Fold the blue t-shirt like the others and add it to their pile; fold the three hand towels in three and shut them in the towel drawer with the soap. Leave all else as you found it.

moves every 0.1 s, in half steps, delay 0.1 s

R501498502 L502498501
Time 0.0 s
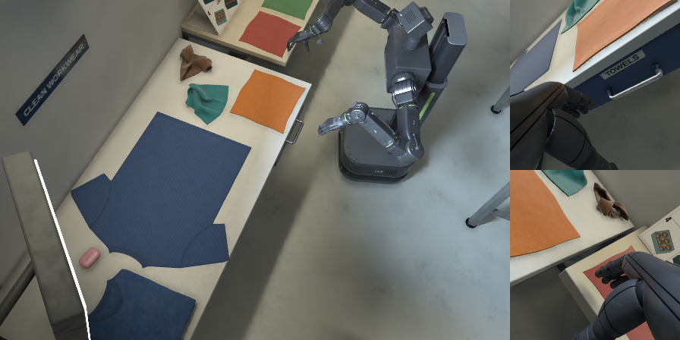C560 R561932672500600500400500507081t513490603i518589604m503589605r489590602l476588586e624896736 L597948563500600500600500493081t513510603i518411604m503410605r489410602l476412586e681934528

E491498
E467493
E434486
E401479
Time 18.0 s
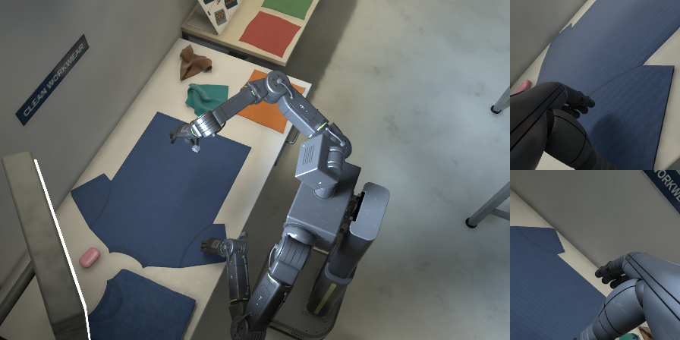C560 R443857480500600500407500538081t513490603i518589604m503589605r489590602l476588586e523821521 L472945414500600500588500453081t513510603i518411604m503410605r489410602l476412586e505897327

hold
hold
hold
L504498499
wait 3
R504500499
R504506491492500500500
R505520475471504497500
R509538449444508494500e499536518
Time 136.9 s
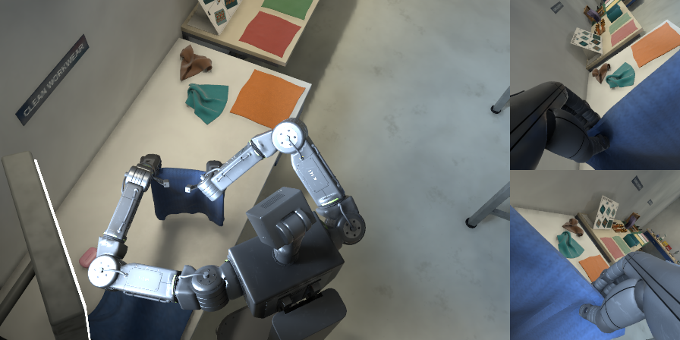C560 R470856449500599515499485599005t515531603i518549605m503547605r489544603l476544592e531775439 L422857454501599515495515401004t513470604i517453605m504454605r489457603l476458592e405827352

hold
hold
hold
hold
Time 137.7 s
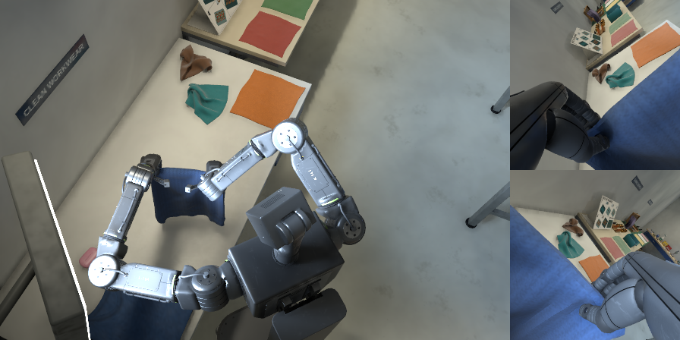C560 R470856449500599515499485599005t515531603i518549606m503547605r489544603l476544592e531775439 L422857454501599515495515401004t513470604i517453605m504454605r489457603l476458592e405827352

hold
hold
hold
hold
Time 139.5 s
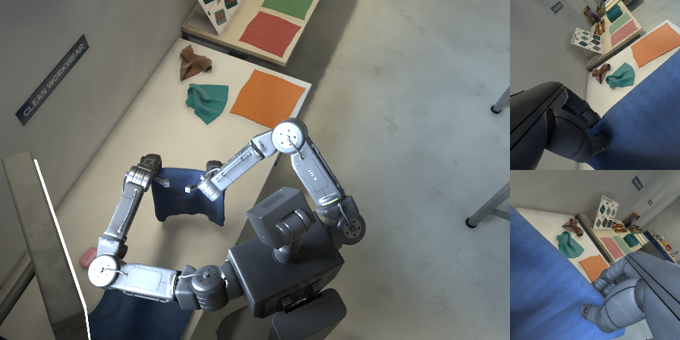C560 R470856449500599515499485599005t515531603i518549606m503547605r489544603l476544592e531775439 L422857454501599515495515401004t513470604i517453605m504454605r489457603l476458592e405827352

R500496503502500501500 L500496503503500500500
R495494509 L495494509
R490490523506498502500e499510507 L490490520506500499500
R487486536509498502500e501512508 L482486529508498499500
R482482549512498501500e500516510 L475482542512498501500
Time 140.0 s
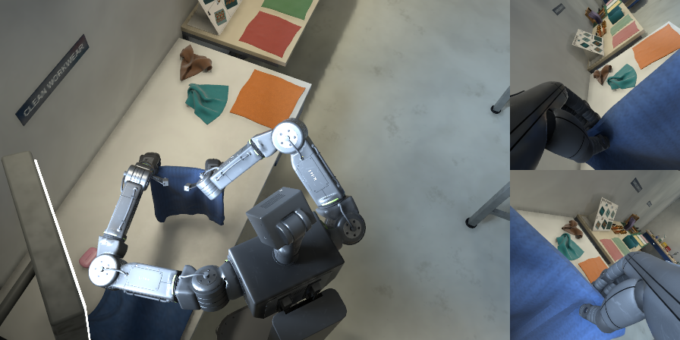C560 R469855451500599516499484599005t515531603i518549606m503547605r489544603l476544592e531775439 L421856456502599516495516401004t513470604i517453605m504454605r489457603l476458592e405827353

R477478558514498501500e498516509 L471476551514496501500
R472476562514498501500e497518508 L468474557514496501500
R469478562514496501500m500494498e492522507 L466474560516496500500
R466478563516496502500e489526507 L466476560516496500500
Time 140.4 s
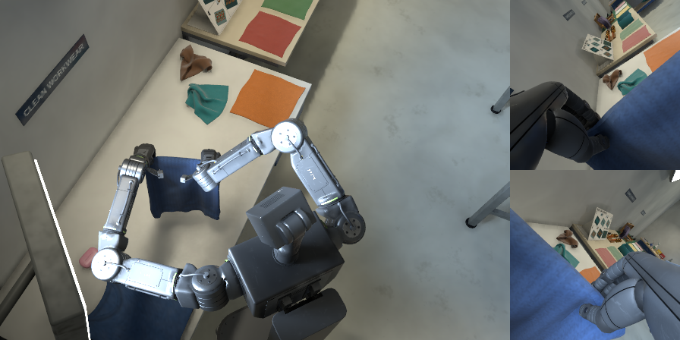C560 R465852460499597523498477597005t515531603i518549606m503547605r489544603l476544592e531777441 L416853464501597523496523403004t513469604i517453606m504454605r489457603l476458592e406827357

R466478563516496502500e489528507 L467476558517496501500
R470478558516498502500e489528507 L472478555516496502500
R475480552514498501500i499487495e489530507 L479480550514498501500
R482484539512498501500 L485484539510498500500r500503499
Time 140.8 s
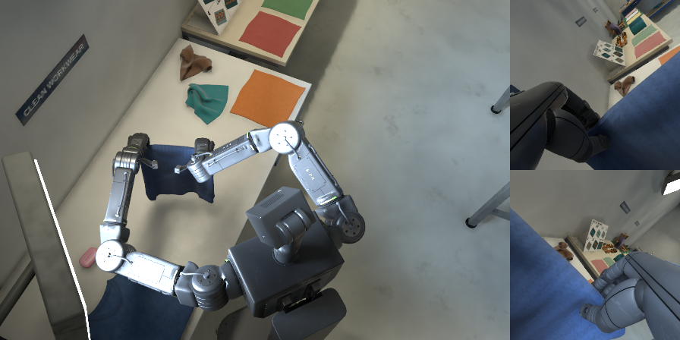C560 R459849470498595530496470595004t515531603i517549606m503547605r489544603l476544592e530781442 L411850474501595531498531405004t513469604i517453606m504454605r489457603l476458592e408828364

R489490527l501499500 L489488527507498501500
R496492515504498501500 L495492513
hold
hold
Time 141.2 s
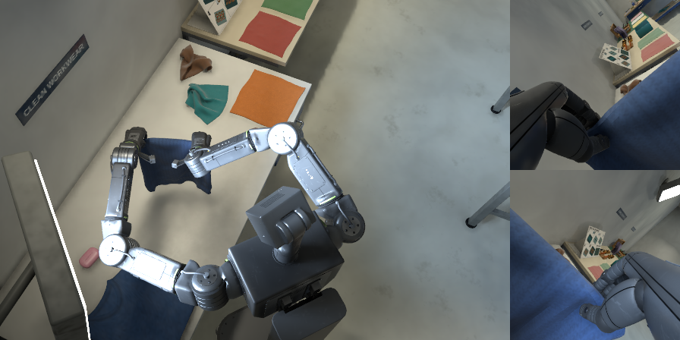C560 R457848475498594534495466594004t515532603i517549606m503547605r489544603l477543592e529784442 L408848478501594534499534406004t513469604i517452606m504454605r489457603l476458592e410828368

R504498498 L504496498502500501500
hold
hold
hold
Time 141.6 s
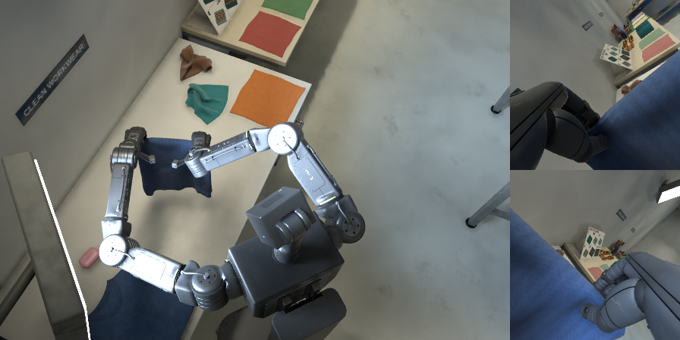C560 R457848475498594534495466594004t515532603i517549606m503547605r489544603l477543592e529784442 L408848479501594535498535406004t513469604i517452606m504454605r489457603l476458592e410828368

Rt500518493
hold
R505498497r501498499
hold
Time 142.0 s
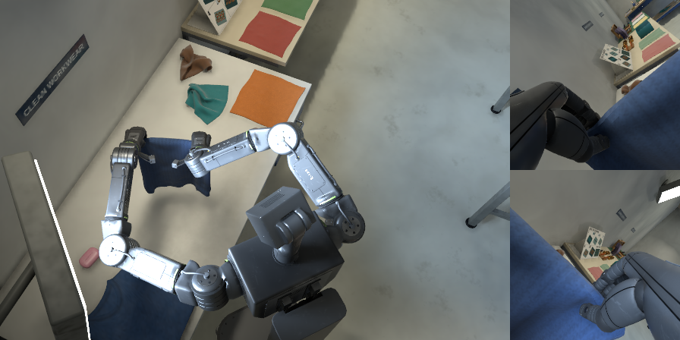C560 R457848475498594534495466594004t515532604i517550606m503547605r489544603l477543592e529784442 L408848479501594535498535406004t513469604i517452606m504454605r489457603l476458592e410828368

Rt500519492m501494497r500497499
hold
hold
hold
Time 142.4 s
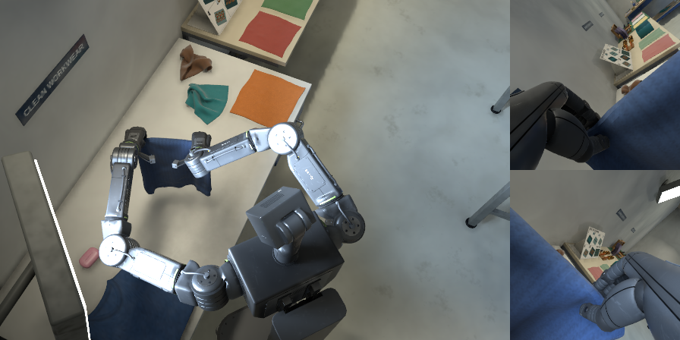C560 R457848475498594534495466594004t515532604i517550606m503547605r489543603l477543592e529784442 L408848479501594535498535406004t513469604i517452606m504454605r489457603l476458592e410828368

hold
hold
B500499506
B501495518
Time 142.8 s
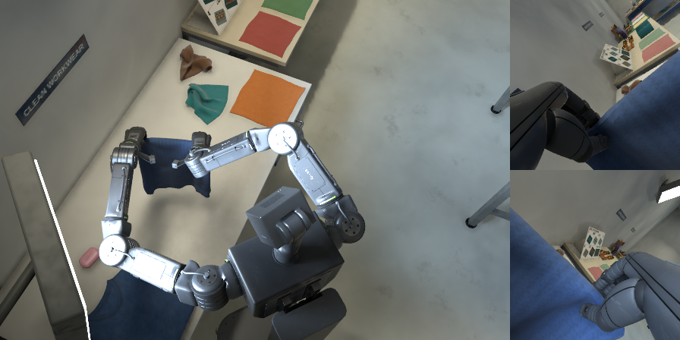C560 R457848475498594534495466594004t515532604i517550606m503547605r489543603l477543592e529784442 L408848478501594535498535406004t513469604i517452606m504454605r489457603l476458592e410828368

B503491534
B504487549
B505485561
B505483568
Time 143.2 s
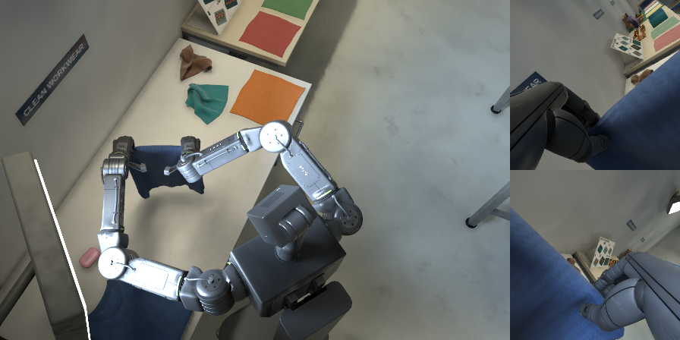C560 R446848469494594534484466593004t515532604i516550606m503547605r489543603l477543592e523784444 L397848466497594534509535407004t513469604i517452606m504454605r489457603l476458592e411828359

B506482570
B506482568
B505484562
B504487551
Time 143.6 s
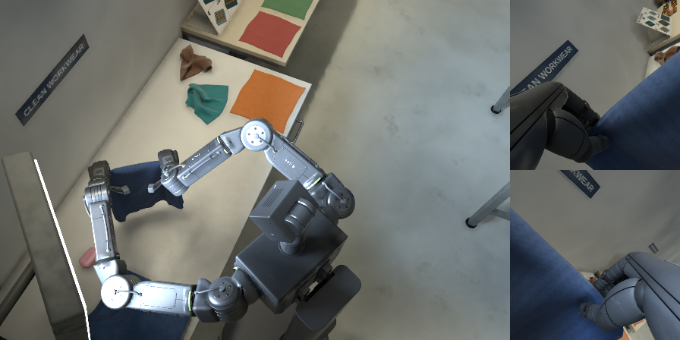C560 R428848454487594532466466587004t516532604i516550606m504547605r489543602l477543592e508784446 L381848442490594533528535411004t513469604i517453606m504454605r489457603l476458592e416828339

B503491538
B502495522
hold
B500500501
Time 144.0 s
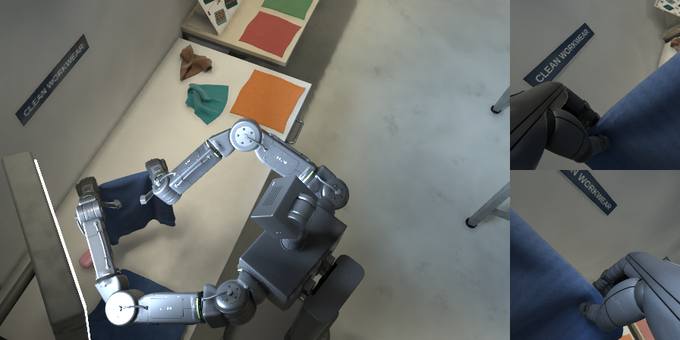C560 R420848445484594530457466584004t516532604i516550606m504547605r489542602l477543592e500784445 L375848429487594532537535414004t513469604i517453606m504454605r489457603l476458592e421828328

B500499502
B500499505
B500498507
B500498508
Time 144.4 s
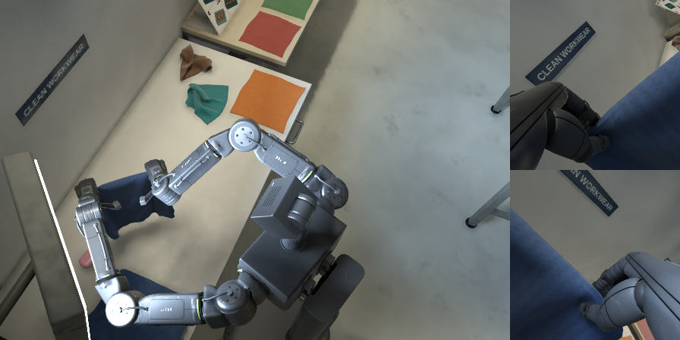C560 R420848445484594530457466583004t516532604i516550606m504547605r489542602l477543592e499784445 L374848428486594532537535414004t513469604i517453606m504454605r489457603l476458592e421828328

B501497509
B501497511
B501497512
B501497513
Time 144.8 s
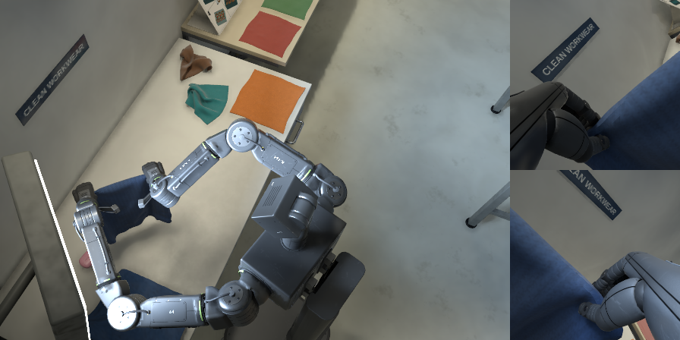C560 R418848442483594530454466582004t516532604i516550606m504547605r489542602l477543592e498784445 L373848424485594531540535415004t513469604i517453606m504454605r489457603l476458592e423828325

B501496515
B501496516
B501496516
B501496517
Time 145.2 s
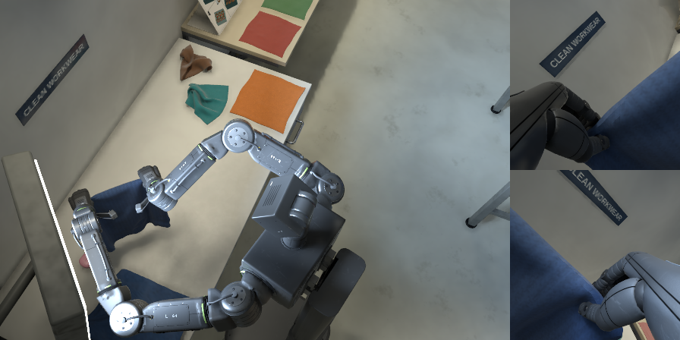C560 R415848438482594529451466580004t516532604i516550606m504547605r489542602l477543592e494784444 L371848417484594531544535417004t513469604i517453606m504454605r489457603l476458592e425828322

B501495518
B501495518
R505498502 B501495517
B502496517
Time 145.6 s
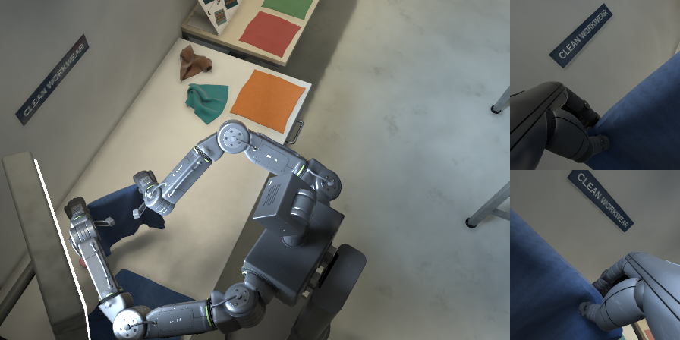C560 R412848433480594528446466577004t517532604i516550606m504547605r489542602l477543592e491784443 L369848410482594530548535419004t513469604i517453606m504454605r489457603l476458592e428828317

B502496518
B501496517
B501496516
B501496516
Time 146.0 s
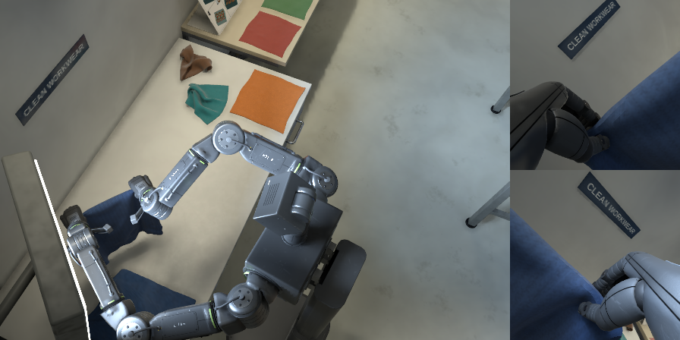C560 R409848428479594527442466574003t517533604i516550606m504547605r489542602l477543592e487784442 L367848403481594529552535422004t513469604i517453606m504454605r489457603l476458592e431828313

B501496515
B501496514
B501497513
B501497511
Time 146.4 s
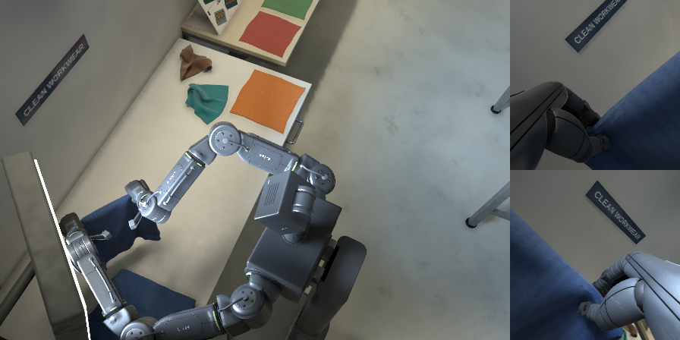C560 R407848423478594526439466572003t517533604i516550606m504547605r489542602l477543592e484784441 L366848397480594528555535424004t513469604i517453606m504454605r489457603l476458592e434828310

B501497510
B500498509
B500498507
B500499505
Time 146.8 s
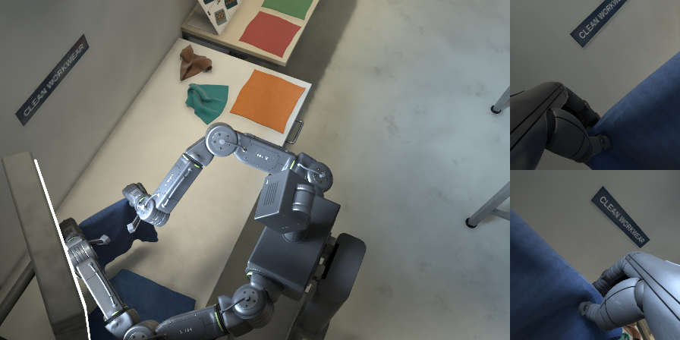C560 R405848421477594525437466570003t517533604i516550606m504547605r489542602l477543592e482784441 L365848392479594527558535426004t513469604i517453606m504454605r489457603l476458592e436828307

B500499503
hold
B500500501
B501500502
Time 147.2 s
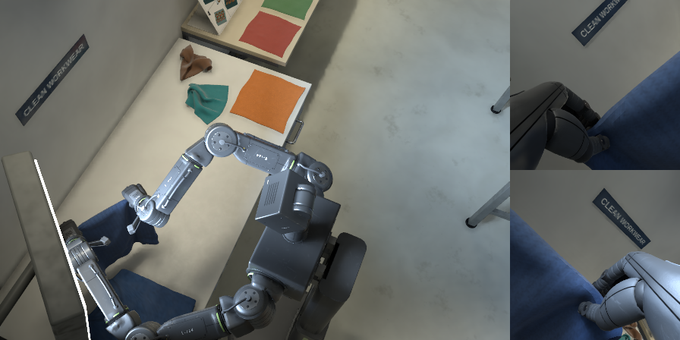C560 R405848420477594525437466569003t517533604i516550606m504547605r489542602l477543592e482784440 L365848391479594527558535426004t513469604i517453606m504454605r489457603l476458592e436828307

B501499504
B500498505
B500498506
B501498507
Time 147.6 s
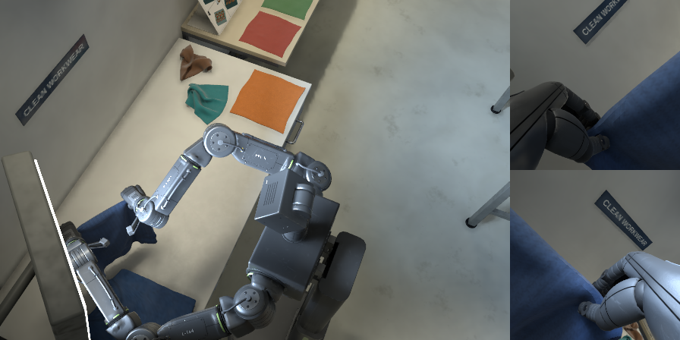C560 R404848418476594525436466569003t517533604i516550606m504547605r489542602l477543592e481784440 L365848390478594527559535427004t513469604i517453606m504454605r489457603l476458592e437828306

B501498508
B500498508
B500498508
B501498507
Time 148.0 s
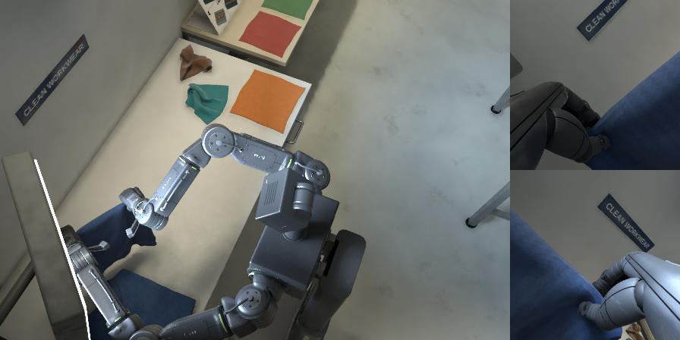C560 R403848416476594524434466567003t517533604i516550606m504547605r489542602l477543592e479784440 L365848386478594526561535429004t513469604i517453606m504454605r489457603l476458592e439828304

B501499507
B500499506
B500499504
B500499503
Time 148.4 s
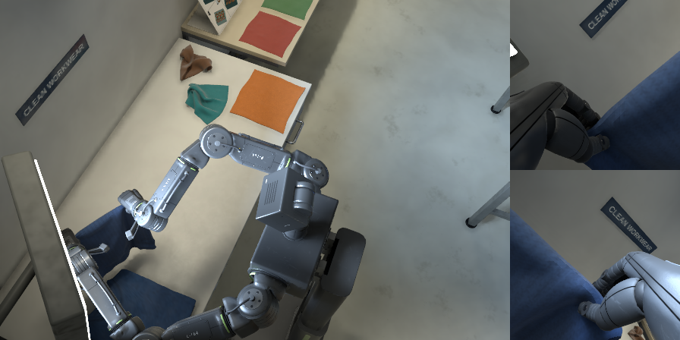C560 R403848414475594524433466566003t517533604i516550606m504547605r489542602l477543592e478784439 L365848384477594526562535430004t512469604i517453606m504454605r489457603l476458592e440828303

hold
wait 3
L504498497
hold
hold
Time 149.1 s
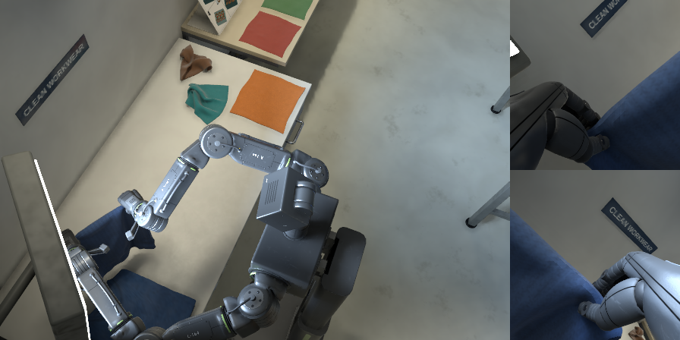C560 R403848414475594524433466566003t517533604i516550606m504547605r489542602l477543592e478784439 L365848383477594526562535430004t512469604i517453606m504454605r489457603l476458592e440828303

hold
L502498500
hold
hold
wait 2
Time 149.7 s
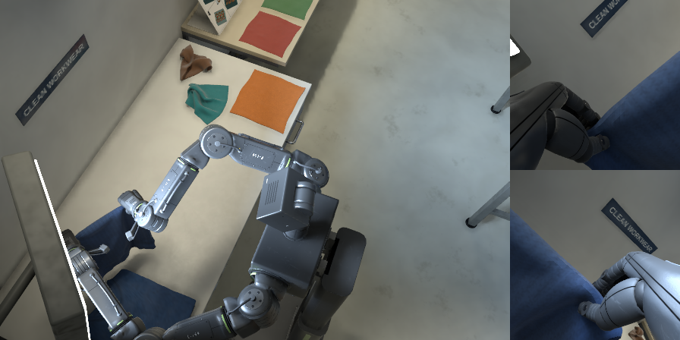C560 R403848414475594524433466566003t517533604i516550606m504547605r489542602l477543592e478784439 L365848383477594526562535430004t512469604i517453606m504454605r489457603l476458592e440828303

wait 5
R502504500 L502504500
R502516500e498520500 L502516500e499518504
R502534500e498538500 L502536500e499536504
R502552500e498554500 L504552501e499552504
R504558501e498560498 L505558503e499558504
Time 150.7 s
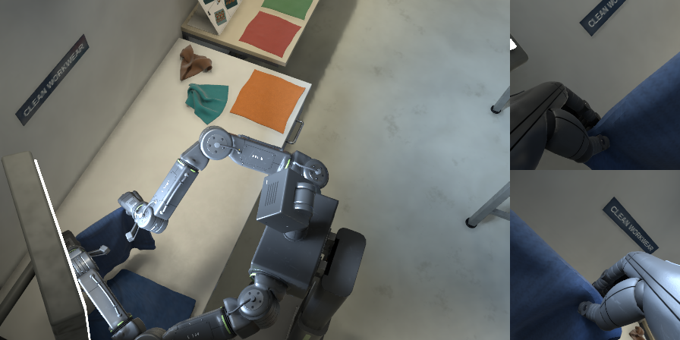C560 R402850414475594524433466566003t517533604i516550606m504547605r489542602l477543592e478786439 L364850383477594526562535430004t512469604i517453606m504454605r489457603l476458592e441830303

R507554503e500560500 L507554503e499558504
R507540503e500550500 L507540503e497548505
hold
hold
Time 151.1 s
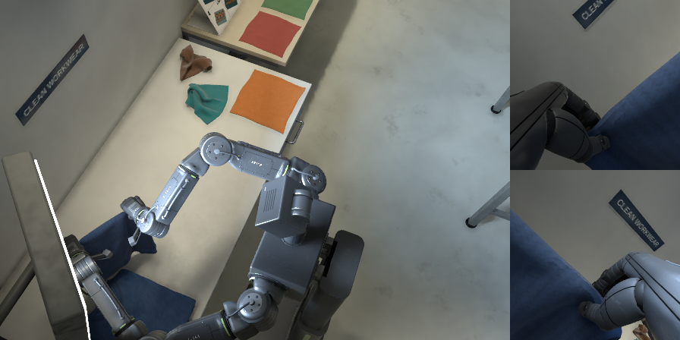C560 R402859414475594524433466566003t517533604i516550606m504547605r489542602l477543592e478795439 L365859383477594526562535430004t512469604i517453606m504454605r489457603l476458592e440839303

hold
hold
hold
hold
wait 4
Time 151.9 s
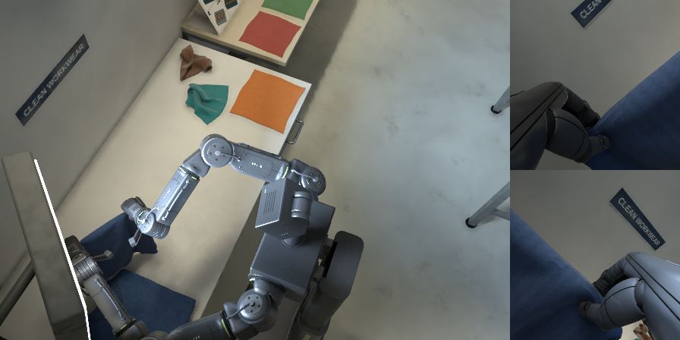C560 R402860414475594524433466566003t517533604i516550606m504547605r489542602l477543592e478796439 L365860383477594526562535430004t512469604i517453606m504454605r489457603l476458592e440840303

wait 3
R504498501500500502500 L504498501500500502500
R506498501503500504500 L504498501503498504500
R508500501505498507500 L508498501507498507500
R512500500510496511500e502490486 L510498500510496509500
R512500500512496514500e502486477 L512498500512496512500
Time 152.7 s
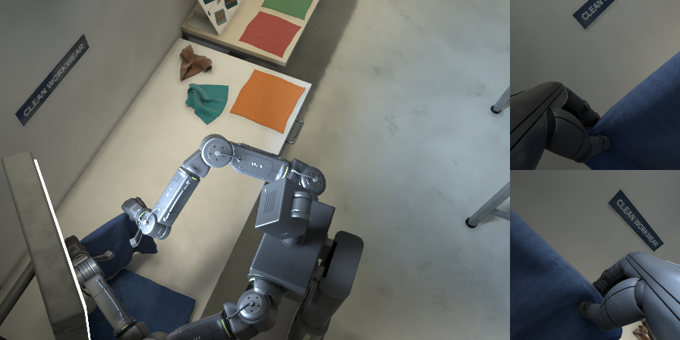C560 R403860414473593525433463565003t517533603i516550606m504547605r489542602l477543592e478796439 L365860383475593528562537431004t512469604i517453606m504454605r489457603l476458592e441841302

R512500500515496516500e502486473 L512498502514496514500
R511500502515496518500e501486469 L513498504517496517500
R511502504517494517500e501488467 L513500504519494517500
R509500505517494517500e502486463 L511500504519494517500
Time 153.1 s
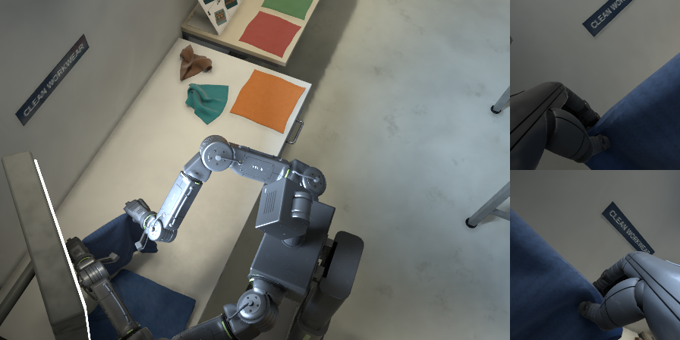C560 R404860414465588531435453560003t517533603i516550606m504547605r489542602l477543592e478794435 L366860384467588534560547436004t512469604i517453606m504454605r489457603l476458592e443843299

R511500504517494517500e502488461 L513502504519496517500
R509500505515496518500e503490455 L511500502517496517500
R509500505515496518500e502492453 L509502503517496517500
R507500505515494518500e502496461 L507500503515494516500
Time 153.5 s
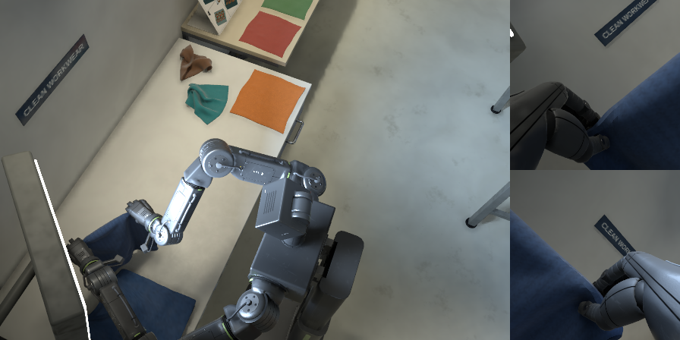C560 R404861414456581538439442553003t517533603i516550606m504547605r489542602l477543592e479791429 L367861384458581541557559443004t512469604i517453606m504454605r489457603l476458592e446848296

R503500508512494514500 L505502503512492512500
R496500513510492513500 L501500506510492511500
R488500516508492511500 L495498509510490511500
R481500519506490511500e492518513 L487498510508490511500m500506497
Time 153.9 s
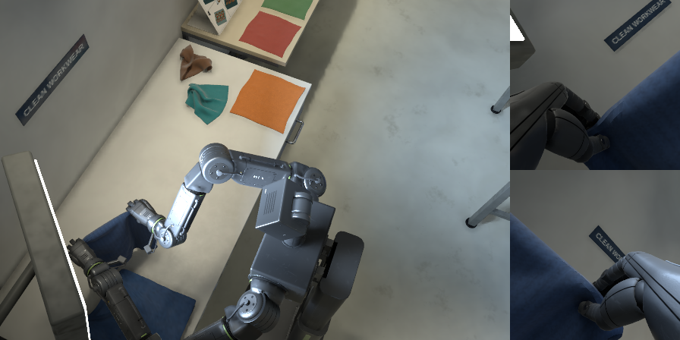C560 R404861416448575541442433547003t517533603i516550606m504547605r489542602l477543592e479790425 L366861385451575545555566449004t512469604i517452606m504454605r489457603l476458592e448854296

R474500525506490511500e490524524 L484498511508490511500
R466500528506490511500e487532534 L478500512508490509500
R460498531508490511500e486538539 L476500514508490509500
R457498533508490509500e487542543 L472498515508490509500
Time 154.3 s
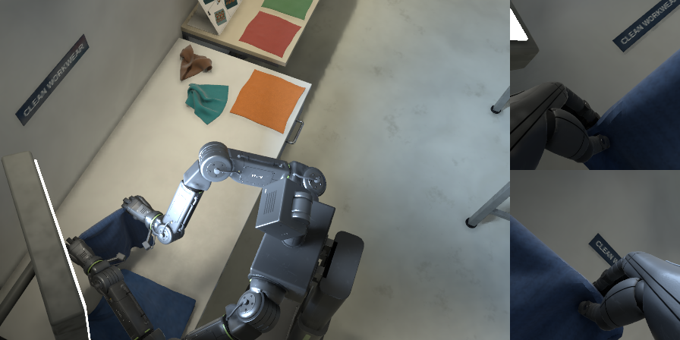C560 R399861419442570541443429541003t517533603i516550606m504547605r489542602l477543592e478793427 L363861386445570545554571455004t512469604i517452606m503454605r489457603l476458592e449859300

R451496536508490509500e487544545 L470498517508490511500
R447496537506490511500e489548544 L466498518508490511500
R443496538506490511500e489554542 L464500516506490511500
R443498538506492511500e490558540 L464500516506490509500
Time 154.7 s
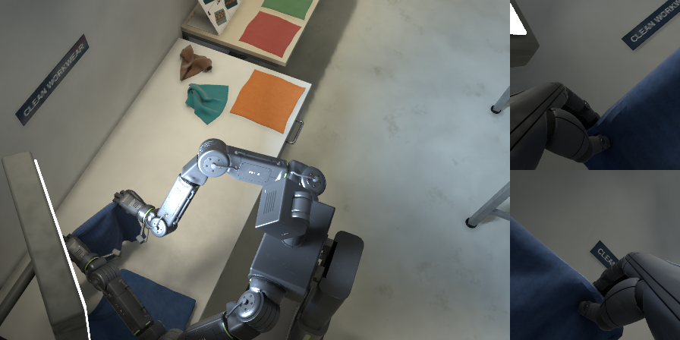C560 R390861424436566540445425535003t517533603i516550606m504547605r489542602l477543592e476799434 L357860389440565545552576461004t512469604i517452606m503454605r489457603l476458592e448863307

R445500537506492509500e492558536 L466498514506490509500
R456500529505494507500e495550529 L476498512
R471498521e495540521 L485498509
R486498512 L495498505503498504500
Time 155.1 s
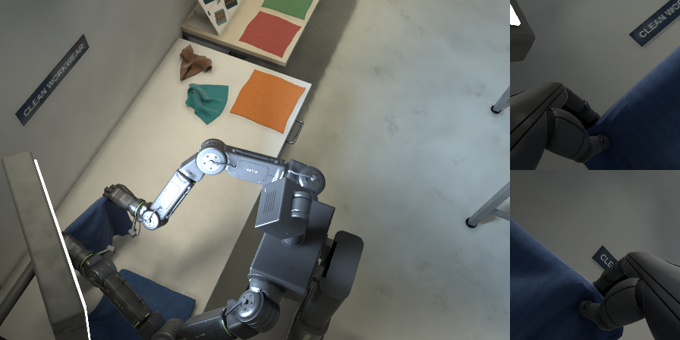C560 R381861429432562540446421531003t517533603i516550606m504547605r489542602l477543592e475807440 L351861391435562544551579465004t512469604i517452606m503454605r489457603l476458592e448865314

R497496507501498504500
hold
hold
hold
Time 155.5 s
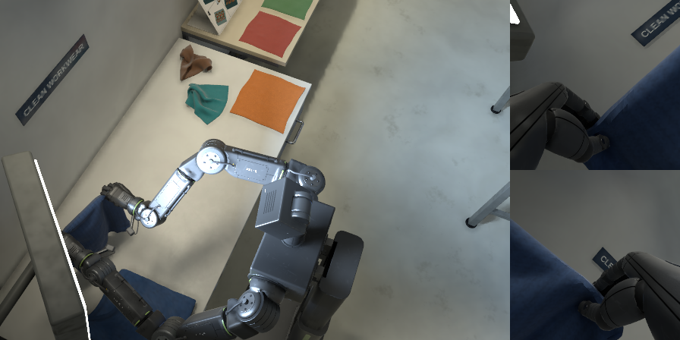C560 R380860430431561540447421530003t517533603i516550606m504547605r489542602l477543592e475810441 L351861391434561545550579466004t512469604i517452606m503454605r489457603l476458592e448865316

hold
hold
hold
hold
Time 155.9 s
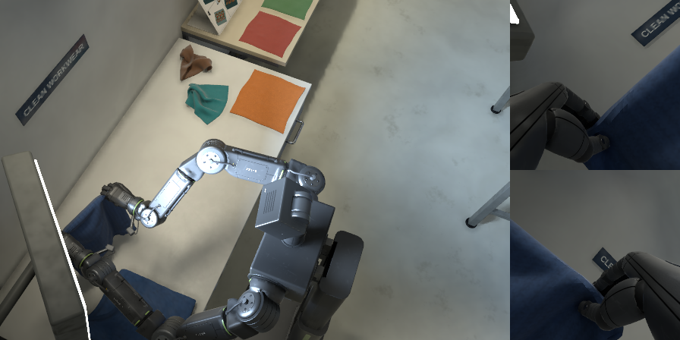C560 R380860430431561539447420530003t517533603i516550606m504547605r489542602l477543592e475810442 L350861391434561545550579466004t512469604i517452606m503454605r489457603l476458592e448865316

B500500503
B499499515
B497498532
B495498548
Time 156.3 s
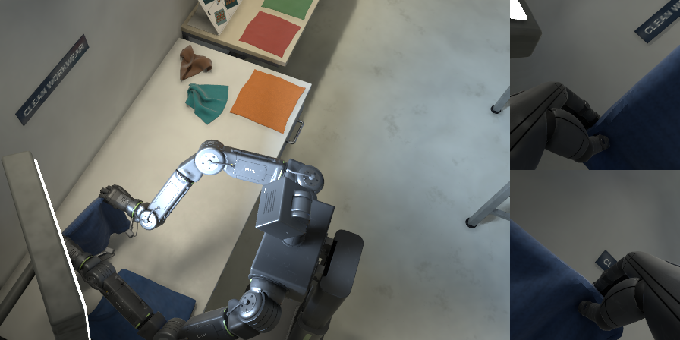C560 R378861426430561537447420529003t517533603i516550606m504547605r489542602l477543592e474810440 L350861386433561542551579467004t512469604i517452606m503454605r489457603l476458592e449865315

B495498558
B495497560
B495497553
B496498540
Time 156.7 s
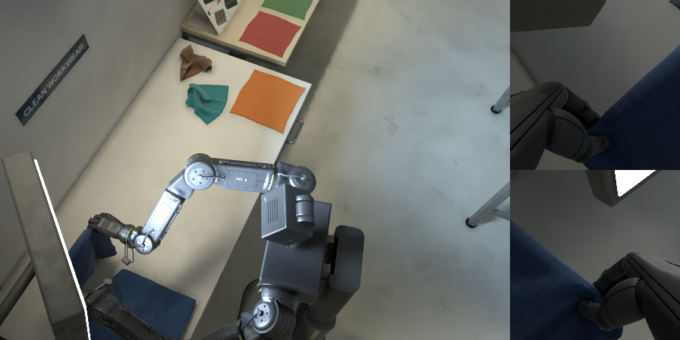C560 R374860396424560525443420519003t518533603i516550606m504547605r489542602l477543592e466810428 L353861352427561531556580477004t512469604i517452606m503454605r489457603l476458592e461865300

B498499522
L502498506
hold
hold
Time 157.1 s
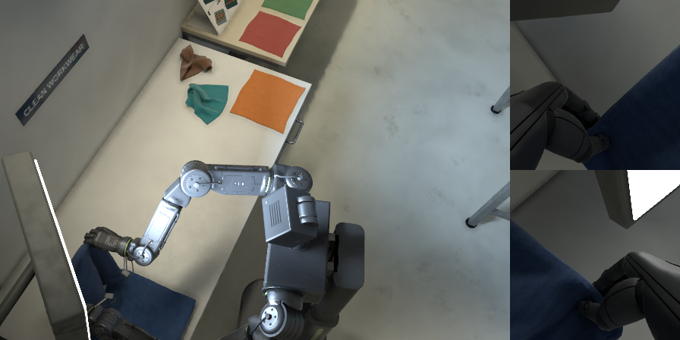C560 R374860387423561521442420516003t518533603i516550606m504547605r489542602l477543592e463810422 L355861342425561527557579480004t512469604i517452606m503454605r489457603l476458592e468865294

hold
hold
hold
hold
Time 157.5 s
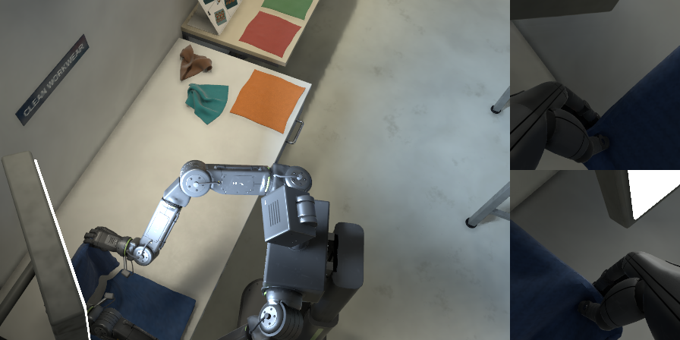C560 R374860387423561521442420516003t518533603i516550606m504547605r489542602l477543592e463810422 L355861342425561527557579480004t512469604i517452606m503454605r489457603l476458592e468865294

hold
hold
hold
hold
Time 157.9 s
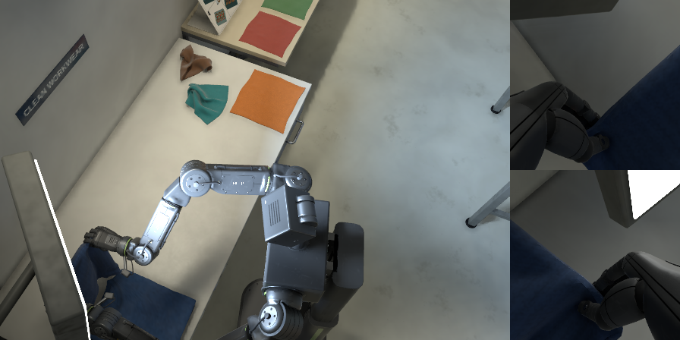C560 R373860387423561521442420516003t518533603i516550606m504547605r489542602l477543592e463810422 L355861342425561527557579480004t512469604i517452606m503454605r489457603l476458592e468865294

hold
hold
hold
hold
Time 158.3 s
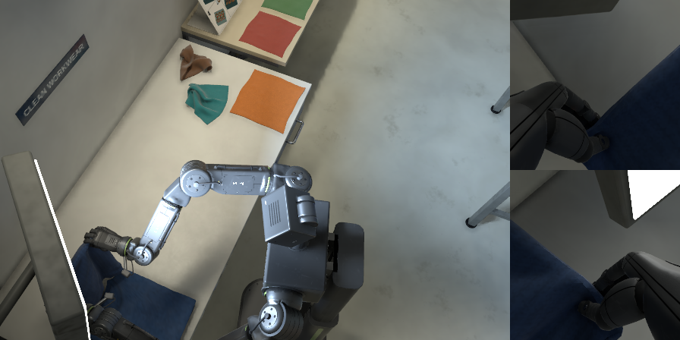C560 R374860387423561521442420516003t518533603i516550606m504547605r489542602l477543592e463810422 L355861342425561527557579480004t512469604i517452606m503454605r489457603l476458592e468865294

hold
hold
hold
hold
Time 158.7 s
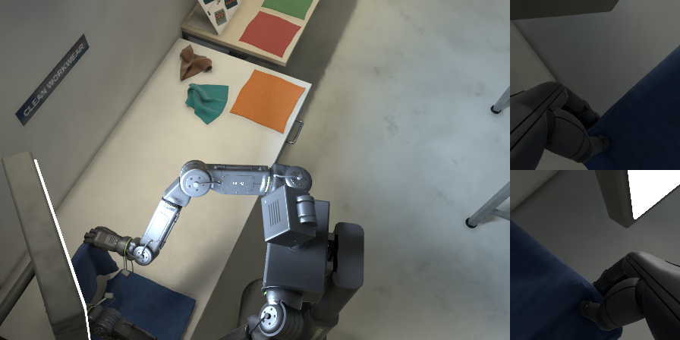C560 R374860387423561521442420516003t518533603i516550606m504547605r489542602l477543592e463810422 L355861342425561527557579480004t512469604i517452606m503454605r489457603l476458592e468865294

hold
hold
hold
hold
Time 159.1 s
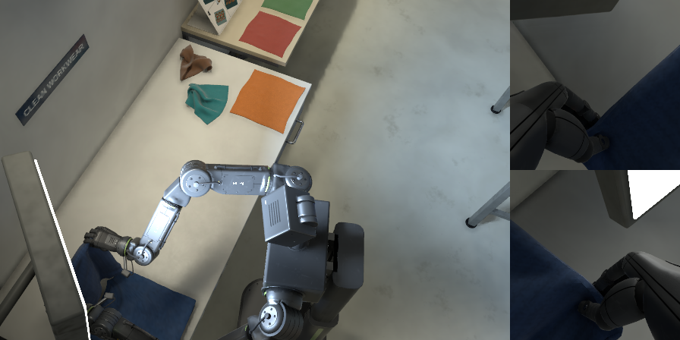C560 R374860387423561521442420516003t518533603i516550606m504547605r489542602l477543592e463810422 L355861342425561527557579480004t512469604i517452606m503454605r489457603l476458592e468865294

hold
hold
hold
hold
